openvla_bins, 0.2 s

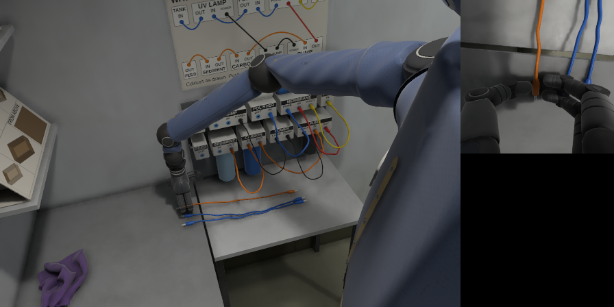R -186 213 1572, 9 79 61, 26 57 -78, 17, tips 0 -21 158, 15 19 160, -15 19 160. Base. Camera 1883, -9 -79 -61

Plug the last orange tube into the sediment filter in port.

120 114 117 121 132 129 29 128 128 128 128 128 128 128 128 128 128 128 128
